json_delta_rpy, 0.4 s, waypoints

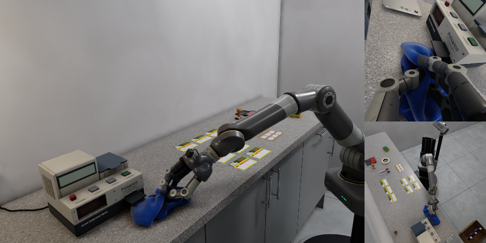R 895 261 59, 81 21 -55, 44 -83 33, 1, tips 0 -12 174, 30 -7 173, 0 13 181, -30 -4 175. Camera 848 1053 545, -2 -95 -30, -100 4 -6

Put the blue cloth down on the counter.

{"arm": {"position": {"x": -50.0, "y": -60.5, "z": 38.4}, "rotation": {"roll": 4.5, "pitch": 1.8, "yaw": -2.9}, "grip": 0.00, "thumb": {"thumb_x": 0.0, "thumb_y": 21.9, "thumb_z": -10.8}, "index": {"index_x": 0.0, "index_y": -3.4, "index_z": -1.3}, "middle": {"middle_x": 0.0, "middle_y": -24.1, "middle_z": -9.8}, "ring": {"ring_x": 0.0, "ring_y": -6.9, "ring_z": -2.9}}}
